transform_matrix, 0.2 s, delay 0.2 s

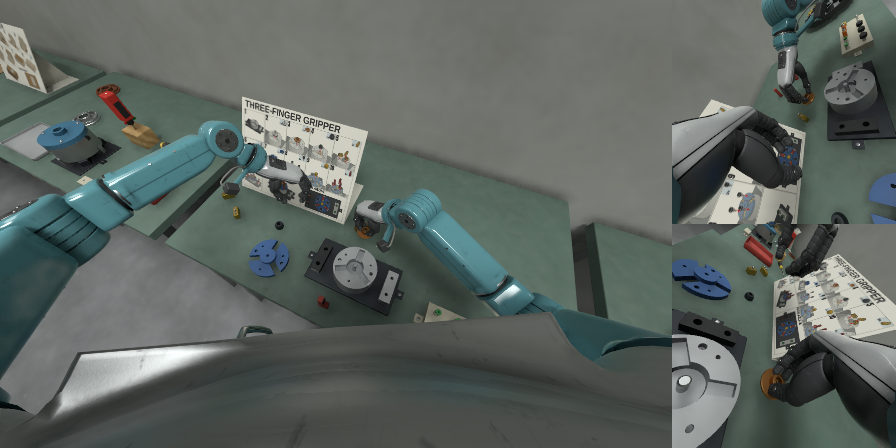R 418 -117 92, 0 0 -100, 83 55 0, 14, tips 16 33 124, 24 60 126, 7 63 126. L 483 81 174, 0 -1 -100, -16 99 -1, 30, tips 15 -24 124, 24 -69 125, 6 -70 125. Base. Camera 96 -5 651, 53 -4 -85, -8 -100 0
right matrix: -0.554 0.832 0.002 0.418 0.832 0.554 -0.003 -0.117 -0.003 0.000 -1.000 0.092; gripper: 0.014; thumb: 0.016 0.033 0.124; index: 0.024 0.060 0.126; middle: 0.007 0.063 0.126
left matrix: -0.987 -0.163 -0.001 0.483 -0.163 0.987 -0.006 0.081 0.002 -0.006 -1.000 0.174; gripper: 0.030; thumb: 0.015 -0.024 0.124; index: 0.024 -0.069 0.125; middle: 0.006 -0.070 0.125
base: 0.000 0.000 0.000

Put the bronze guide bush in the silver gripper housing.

right matrix: -0.737 0.676 -0.007 0.335 0.676 0.737 -0.004 -0.081 0.002 -0.008 -1.000 0.117; gripper: 0.000; thumb: 0.017 0.042 0.122; index: 0.023 0.055 0.124; middle: 0.006 0.059 0.124
left matrix: -0.987 -0.164 0.000 0.483 -0.164 0.987 -0.005 0.082 0.001 -0.005 -1.000 0.174; index: 0.024 -0.070 0.125
